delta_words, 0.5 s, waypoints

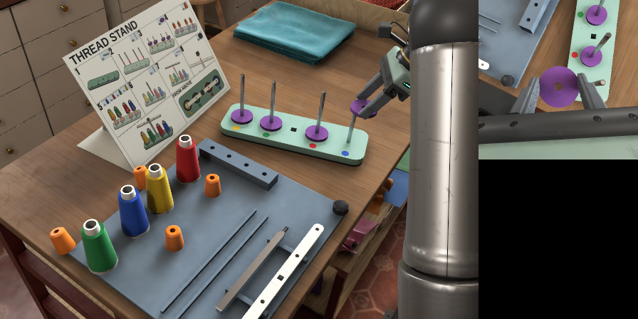R 275 571 790, -53 84 6, 11 0 99, 53. Base. Camera 762, 1 68 73, 100 -1 0

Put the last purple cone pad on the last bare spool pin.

R right 6 down 7 away 67 tipaway 0 close 10 B500500500
